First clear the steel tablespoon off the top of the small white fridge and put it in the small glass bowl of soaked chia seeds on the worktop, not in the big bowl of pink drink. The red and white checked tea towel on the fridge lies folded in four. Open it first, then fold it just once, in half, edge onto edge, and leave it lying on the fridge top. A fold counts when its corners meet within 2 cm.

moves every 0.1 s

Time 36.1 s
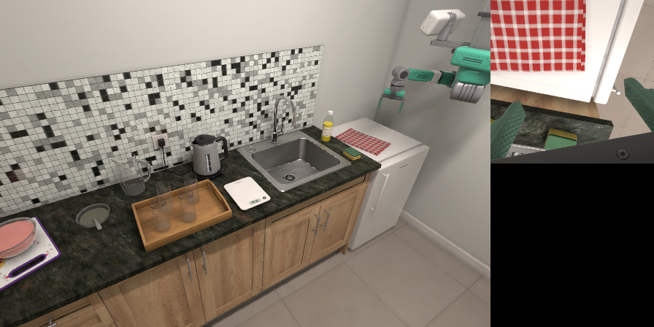C534 R730674650500600500582500443110e816623645

R500517500e500518500
R500522500e500522500
R500528500e500526500
R500529500e500526500
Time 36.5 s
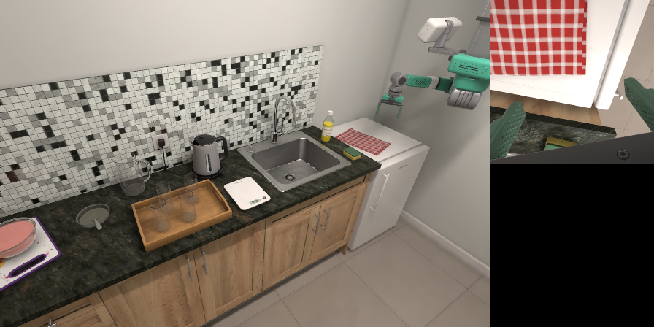C534 R730683650500600500582500443110e817631645

R500527500e500526500
R500524500e500525500
R500524500e500525500
R500523500e500524500
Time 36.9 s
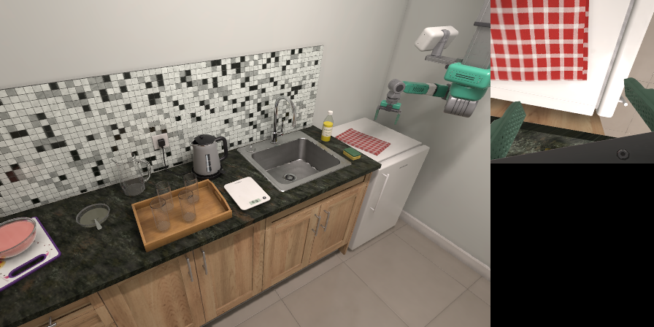C534 R730694651500600500582500443110e817642645

R500523500e500523500
R500522500e500522500
R500523500e500522500
R500523500e500523500
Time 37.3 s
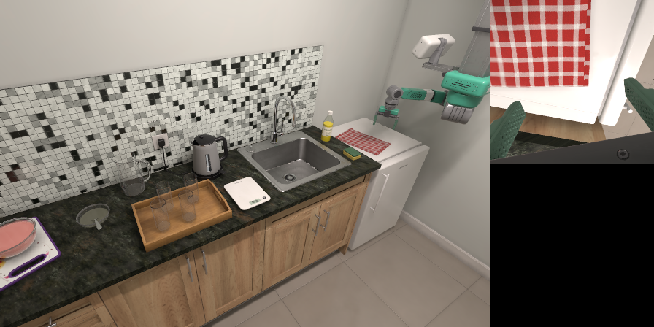C534 R730703650500600500582500443110e817651645

R500522500e500523500
R500522500e500522500
R500521500e500522500
R500518500e500520500
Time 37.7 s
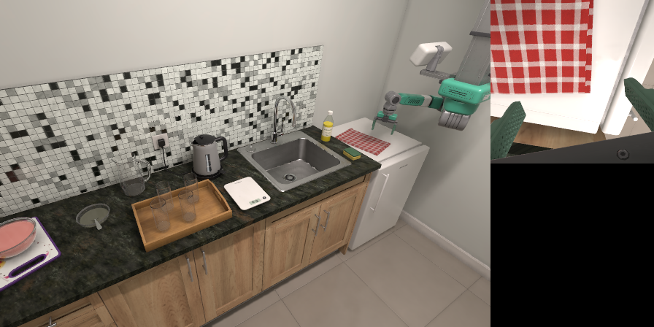C534 R730712651500600500582500443110e817660645

R500512500e500515501
R500506500
hold
R500500500
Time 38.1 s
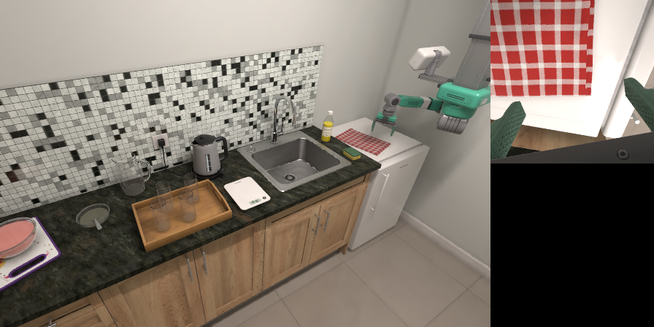C534 R730714651500600500582500443110e817664645

hold
hold
hold
R495508512500502500500
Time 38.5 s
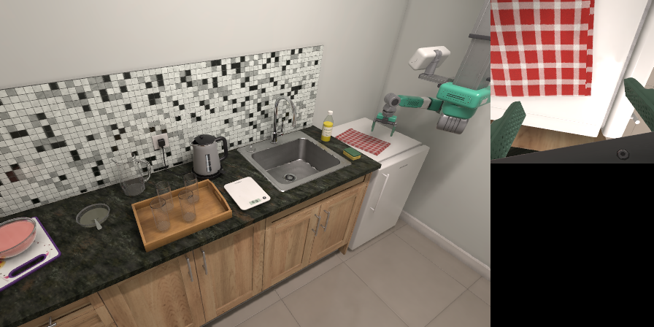C534 R730714651500600500582500443110e817664645

R490515524500505500500
R486522536500507500500
R484526543500509500500
R482529546500509500500e477510509
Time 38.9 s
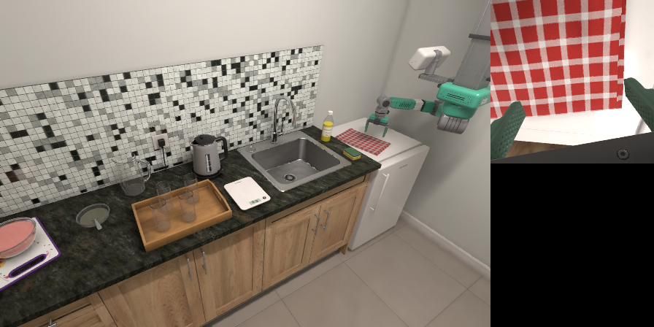C534 R725723665500600499576499435110e811668648

R482529546501509500500e473508510
R484528541501508500500e476508508
R487528533501507500500
R492528522501505500500
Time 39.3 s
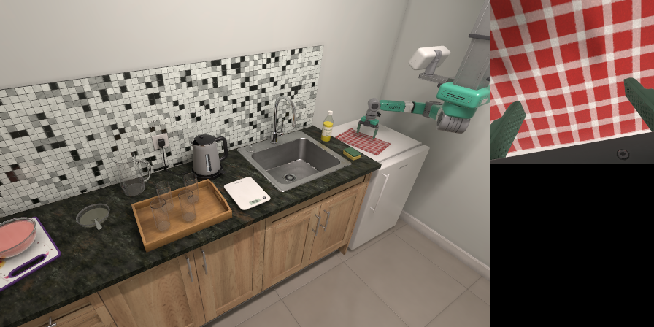C534 R719735681501600499568499427110e801672651

R495528513
R498527506
R499523502
R500514500
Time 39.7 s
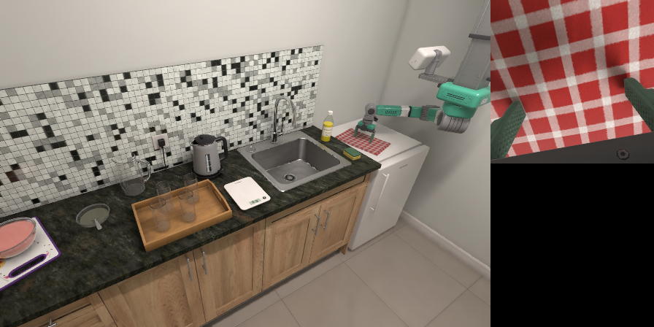C534 R718745683500600500567499426110e797677651

hold
hold
hold
hold
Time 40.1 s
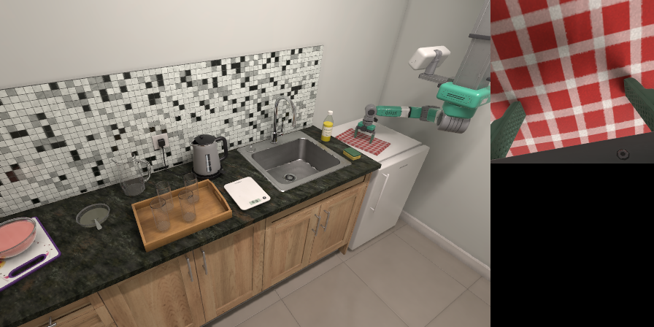C534 R718745683500600500567500426110e798678650

R500502500
R500503500
R500504500
R500504501500499500500
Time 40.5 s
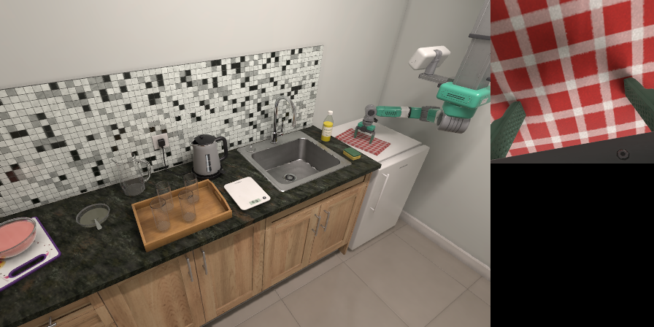C534 R718746683500600500567500426110e798679650

R503504502500493500500
R506504504500485500500
R509503505500481500500
R510503505500479500500
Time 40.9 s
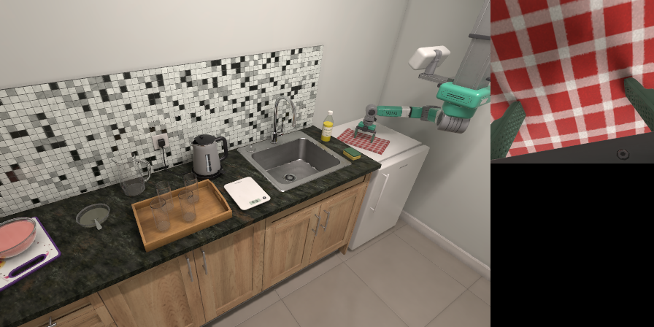C534 R720746685500600500580500441110e799678650

R510503505500479500500
R510503506500480500500
R510503506500480500500
R510503505500480500500
